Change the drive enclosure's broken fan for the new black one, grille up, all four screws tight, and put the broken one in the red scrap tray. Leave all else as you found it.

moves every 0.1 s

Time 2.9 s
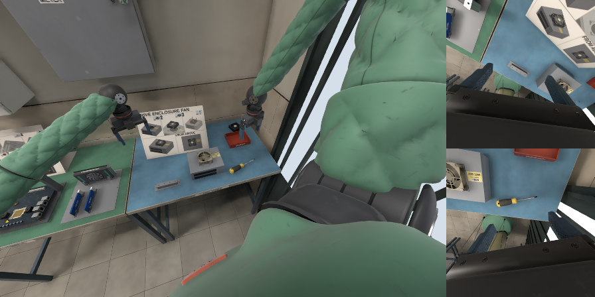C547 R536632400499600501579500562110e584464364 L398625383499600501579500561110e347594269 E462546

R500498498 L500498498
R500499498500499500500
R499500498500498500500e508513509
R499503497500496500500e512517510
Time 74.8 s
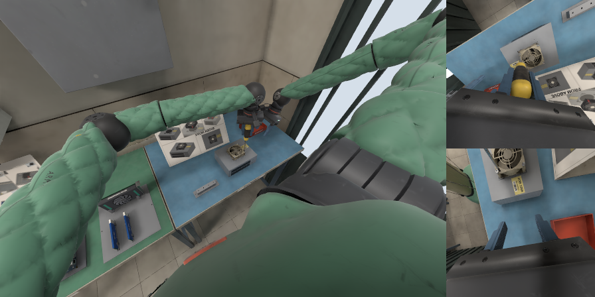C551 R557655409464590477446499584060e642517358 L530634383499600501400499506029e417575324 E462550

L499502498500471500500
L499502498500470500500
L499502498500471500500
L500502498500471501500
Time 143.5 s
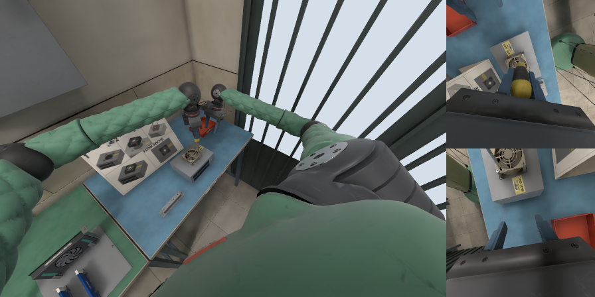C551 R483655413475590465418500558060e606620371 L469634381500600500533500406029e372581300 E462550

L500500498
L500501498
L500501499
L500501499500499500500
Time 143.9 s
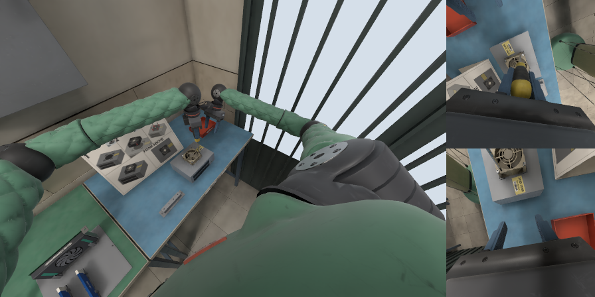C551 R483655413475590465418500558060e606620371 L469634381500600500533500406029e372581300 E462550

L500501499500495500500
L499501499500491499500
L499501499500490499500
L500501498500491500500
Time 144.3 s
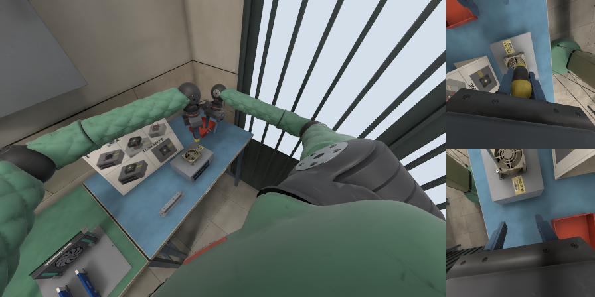C551 R483655413475590465418500558060e606620371 L469634381501600500544499410029e372582300 E462550

L500500498500491500500
L500500498500490500500
L500500498500490500500
L500501498500491500500
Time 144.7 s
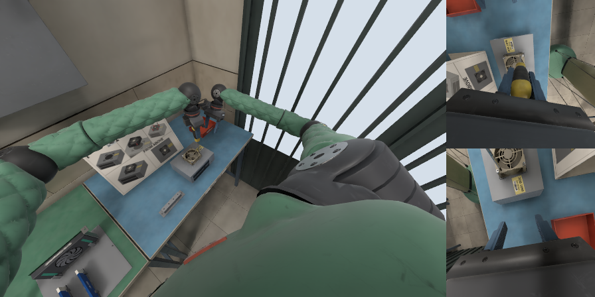C551 R483655413475590465418500558060e606620371 L469634381500600500556500417029e372583300 E462550

L500501498500491500500
L500501498500490500500
L499500498500490499500
L499500498500492499500
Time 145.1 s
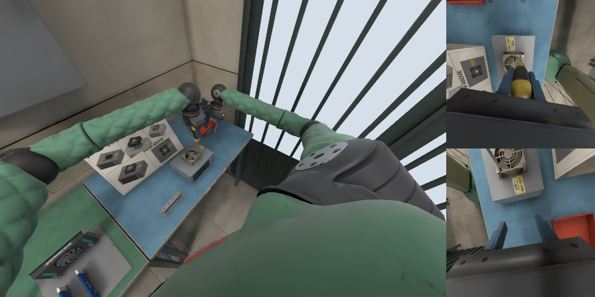C551 R483655413475590465418500558060e606620371 L469634381501600500567500426029e373585299 E462550

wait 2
L500499498
L500498498
L501498498
hold
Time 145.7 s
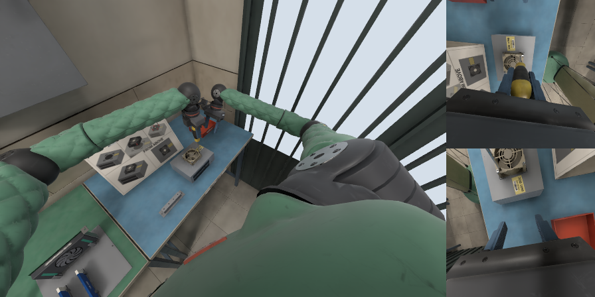C551 R483655413475590465418500558060e606620371 L469634381501600500568500427029e373585299 E462550

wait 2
L501498498
hold
L500498498
hold
L500499498
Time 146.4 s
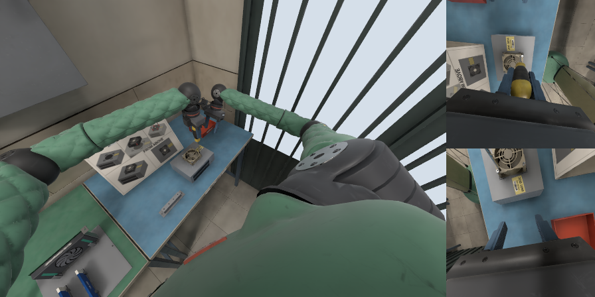C551 R483655413475590465418500558060e606620371 L469634381501600500568500427029e373585299 E462550

L500501498
L500501499
L500501499500502500500
L500501499500505500500
L500501499500508500500
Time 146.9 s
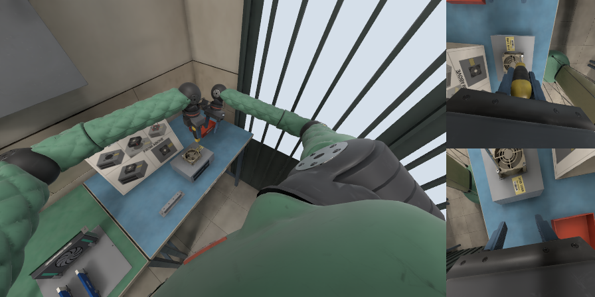C551 R483655413475590465418500558060e606620371 L469634381501600500566500425029e373585300 E462550

L500501499500509500500
L500501499500510500500
L500501497501510500500
L500501497501509500500
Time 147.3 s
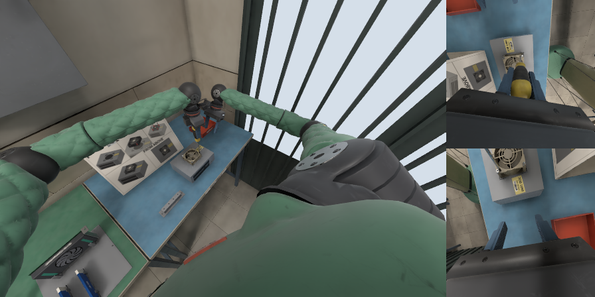C551 R483655413475590465418500558060e606620371 L470634381501600500555499416029e373584300 E462550

L499501498500510500500
L499501498500510500500
L499501499500510500500
L501501499500510501500
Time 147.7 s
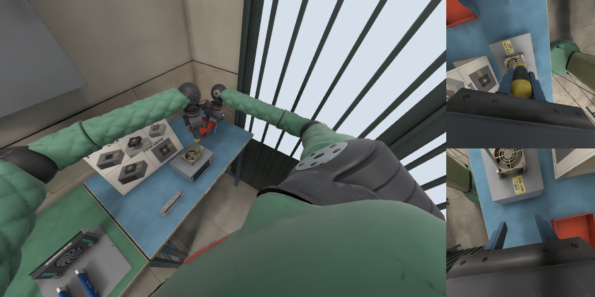C551 R483655413475590465418500558060e606620371 L469634381501600500543499410029e372583300 E462550

L501501499500509501500
L499501497501507500500
L498500497
L499500499500502500500
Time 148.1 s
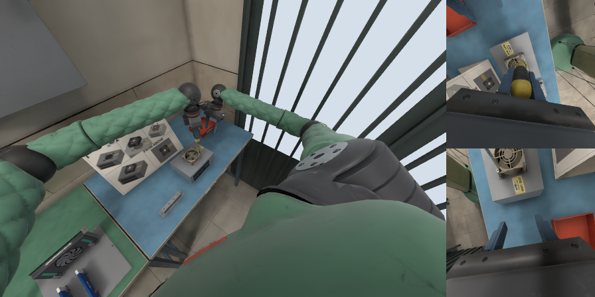C551 R483655413475590465419500558060e606620371 L469634381501600500534500406029e372583299 E462550

hold
L500498499
hold
L499498497
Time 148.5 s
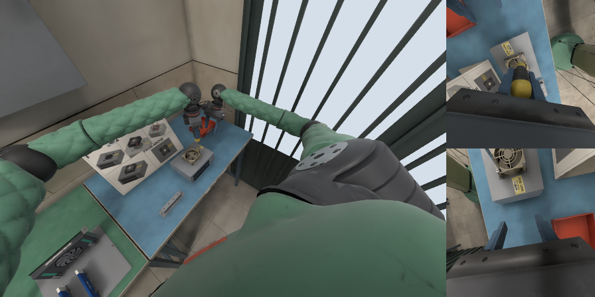C551 R483655413475590465418500558060e606620371 L470634381501600500533499406029e373582300 E462550

hold
hold
hold
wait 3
L500499499
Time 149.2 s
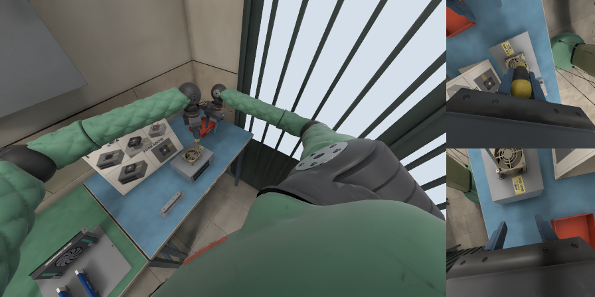C551 R483655413475590465418500558060e606620371 L469634380501600500533499406029e372582300 E462550

L501500499
L501501499
L501501498501498500500
L500501498501495499500
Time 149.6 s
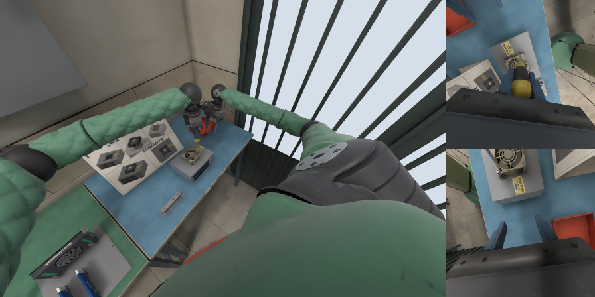C551 R483655413475590465418500558060e606620371 L470634381500600500534500406029e373582300 E462550

L499501499500492499500
L499501498500490499500
L501501498500490500500
L501501498500491500500
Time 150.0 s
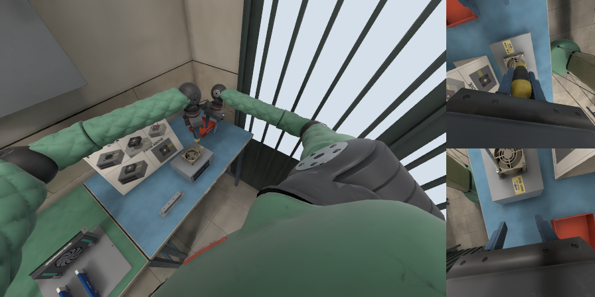C551 R483655413475590465418500558060e606620371 L470634381500600500546500411029e373584300 E462550

L501501498500491500500
L499501498500490499500
L499501498500490499500
L499501498500490499500
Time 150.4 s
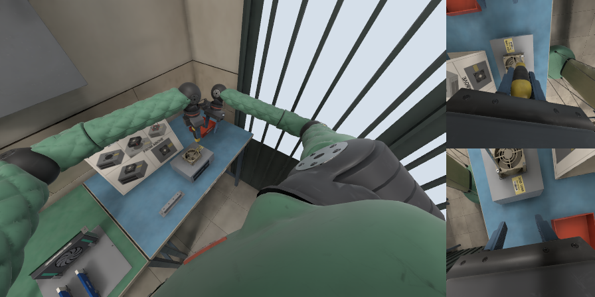C551 R483655413475590465418500558060e606620371 L469634381501600500557500418029e373585299 E462550

L501501498500490500500
L501501497500490500500
L501500497500492500500
L500500498
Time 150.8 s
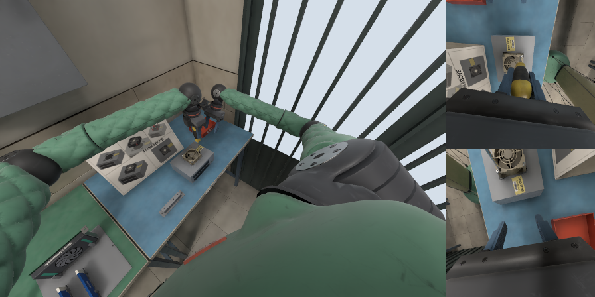C551 R483655413475590465418500558060e606620371 L470634381500600501568500427029e373586299 E462550

hold
L500499498
hold
L501498497
hold
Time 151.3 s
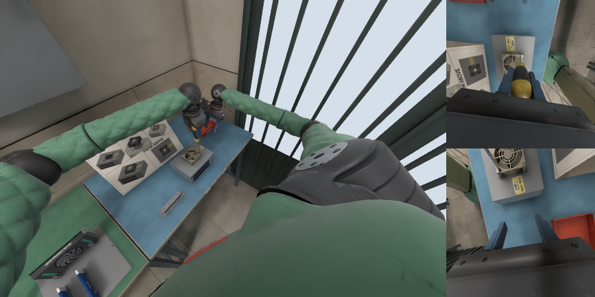C551 R483655413475590465418500558060e606620371 L470634381500600501568500427029e373587299 E462550

L502498496
hold
L501497498
hold
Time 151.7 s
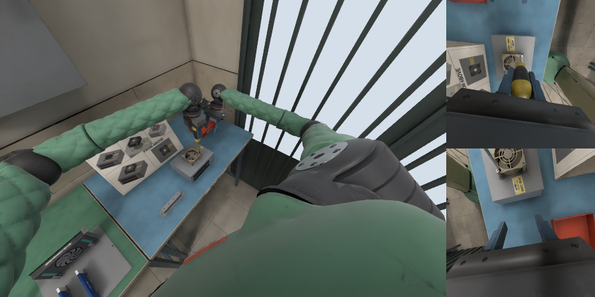C551 R483655413475590465418500558060e606620370 L470634381500600501568501427029e373586299 E462550

hold
hold
L501500497
L501501497
L501501497
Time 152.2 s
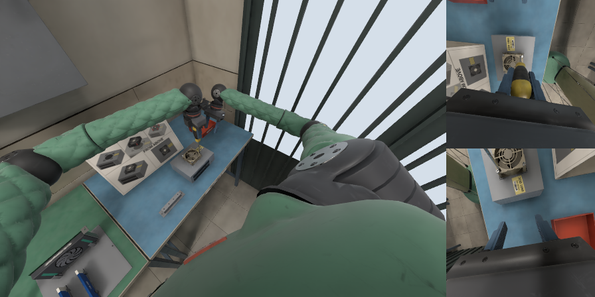C551 R483655413475590465418500558060e606620371 L470634381500600501568501427029e373586299 E462550

L501501497499502499500
L500501498499505499500
L500501500498508499500
L500501500498510499500
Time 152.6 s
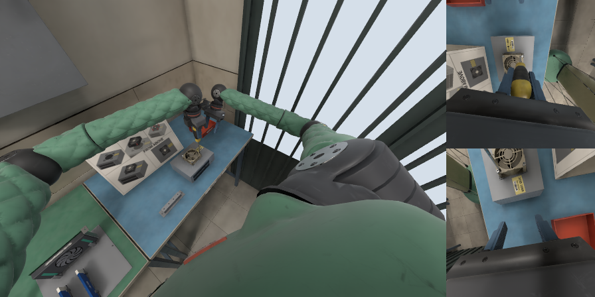C551 R483655413475590465418500558060e606620371 L470634381500600501563501423029e374586300 E462550

L500501497500510499500
L499501497500509499500
L498500498500509499500
L500500499499509500500
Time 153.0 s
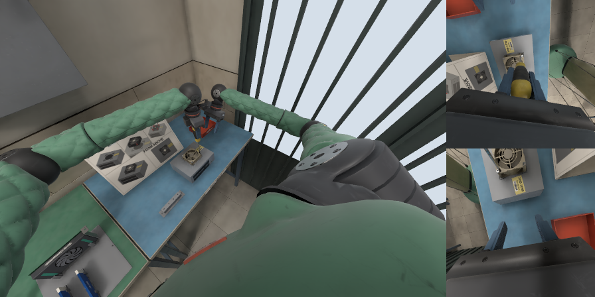C551 R483655413475590465418500558060e606620371 L470634381501600501552500415029e373585299 E462550

L500501499499510500500
L500501498500510500500
L500501498500509500500
L499501498500510500500
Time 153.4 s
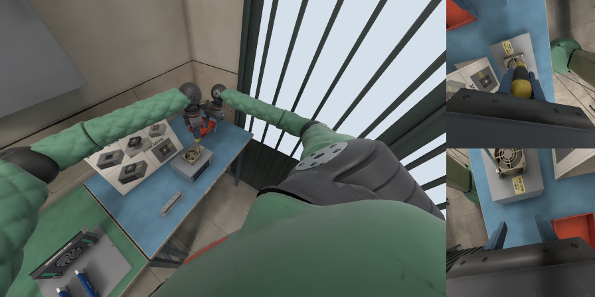C551 R483655413475590465418500558060e606620371 L470634381500600500540500408029e373584300 E462550

L499501498500508500500
L499500498
hold
L500499498
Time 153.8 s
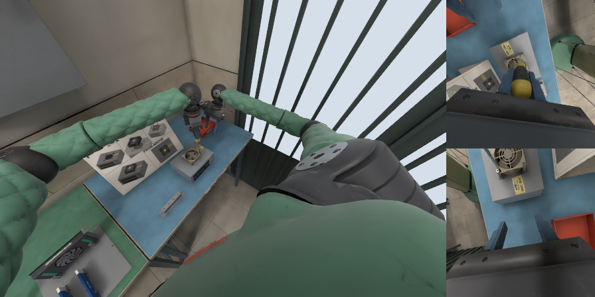C551 R483655413475590465418500558060e606620371 L470634381501600500533500406029e373584300 E462550

hold
L499499498
L499498497
hold
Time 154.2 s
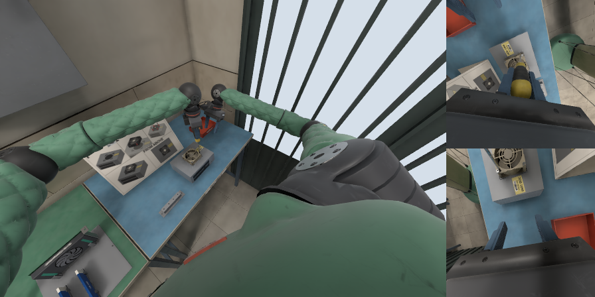C551 R483655413475590465418500558060e606620371 L470634380501600500533500406029e373584299 E462550

L500498499
hold
hold
hold
hold
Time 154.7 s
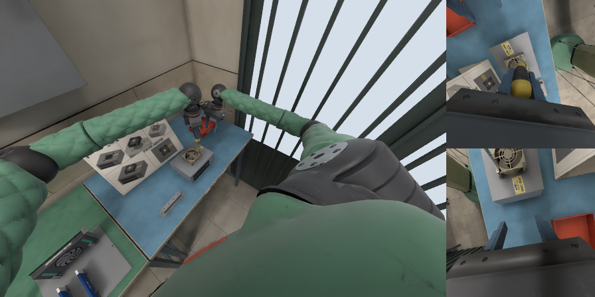C551 R483655413475590465418500558060e606620371 L470634381500600500533500406029e373584300 E462550

L500495498
L500493498
L501493498500501500500
L500494497500503499500
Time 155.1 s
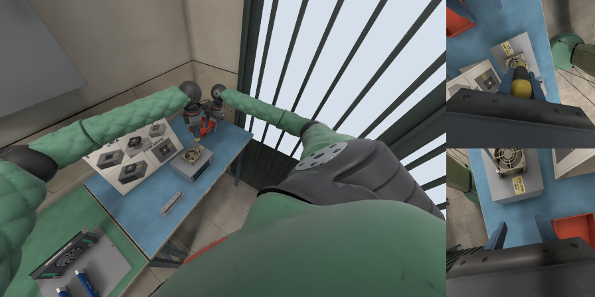C551 R483655413475590465418500558060e606620371 L470632380501600500532499405029e373583300 E462550

L500495496501504499500
L501497496501504500500
L501498497500505500500
L502498496500505500500
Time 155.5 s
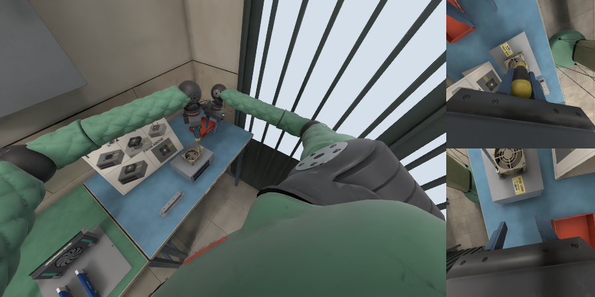C551 R483655413475590465418500558060e606620371 L470631380501600500526500403029e372583300 E462550

L501499497500503500500
L501499497500502500500
L500498498
hold
hold
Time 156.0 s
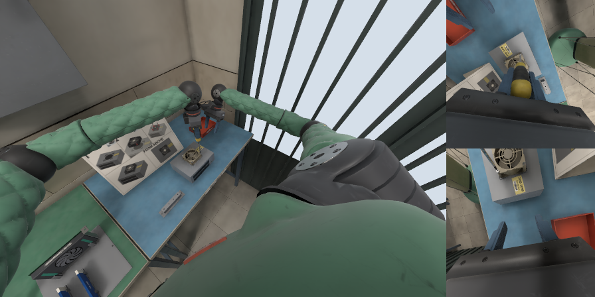C551 R483655413475590465418500558060e606620371 L471631379501600500523500403029e372582300 E462550

hold
L500500498
L500502498
L500504498
L500504498
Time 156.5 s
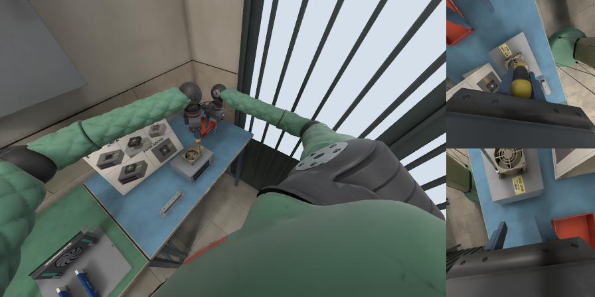C551 R483655413475590465418500558060e606620371 L471633379501600500523500403029e372583299 E462550

L500504498
L500503498
hold
hold
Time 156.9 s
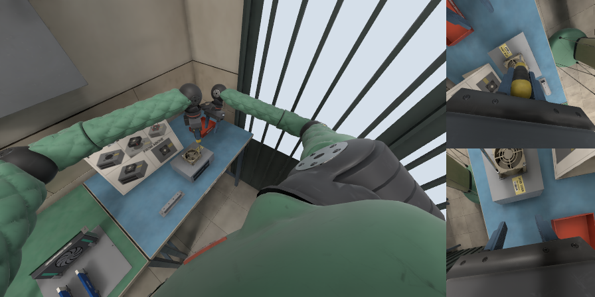C550 R483655413475590465418500558060e606620371 L471634379501600500523500403029e372584300 E462550

hold
hold
hold
hold
L500502498
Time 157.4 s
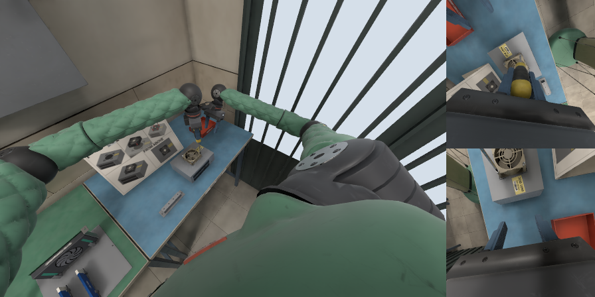C551 R483655413475590465418500558060e606620371 L471634379501600500523499403029e372584300 E462550

hold
hold
hold
L500501499500495500500
L500502499500486500500
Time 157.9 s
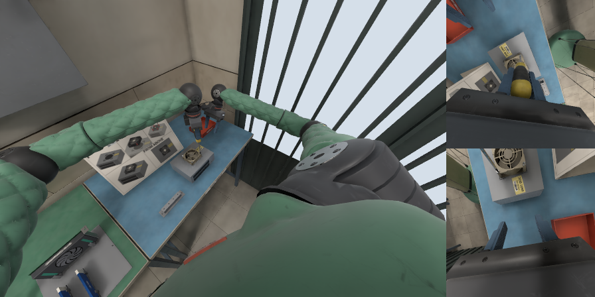C551 R483655413475590465418500558060e606620371 L471634380501600499529499404029e373584300 E462550

L500502498501477500500
L499502498501468500500
L498501498501463499500
L498501499500462499500
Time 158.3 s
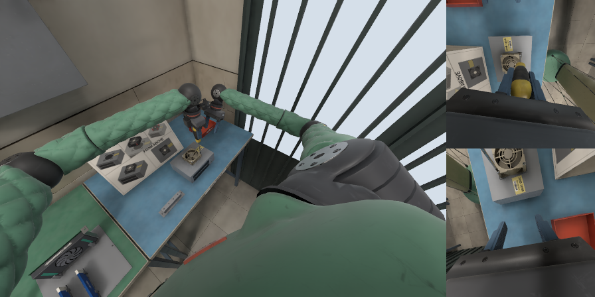C551 R483655413475590465418500558060e606620371 L470634380502600501569499428029e373588299 E462550

L500501499500462500500
L499501498500461500500
L500501499500461500500
L500502498500462500500
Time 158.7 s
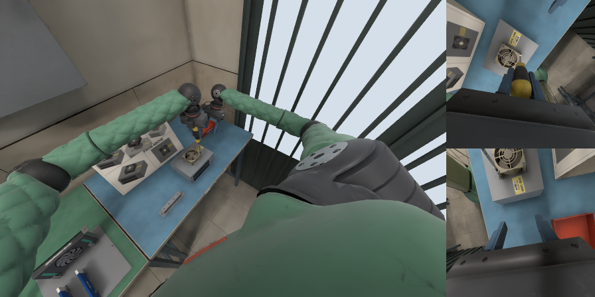C551 R483655413475590465418500558060e606620371 L470634380501600501597500476029e375594297 E462550

L500501498500462500500
L498501498500461499500
L498501498500461499500
L500502498500461500500
